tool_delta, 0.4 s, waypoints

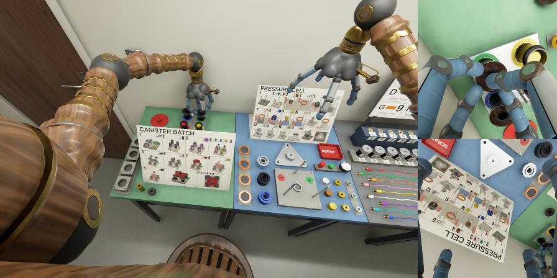R 423 479 537, 0 100 0, -95 0 31, 195, tips 0 -110 179, 109 0 179, 0 109 179, -109 0 179. L -48 772 739, 6 98 -17, 32 -18 -93, 12, tips 0 11 169, 27 6 176, 2 -21 172, -31 7 177. Base. Camera 1715, 0 82 57, 100 0 0

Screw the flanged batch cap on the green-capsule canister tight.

R500500500500500500500t500500500i500500500m500500500r500500500 L500501502500500500553t500531511i517494503m497476508r487493502 B500500500
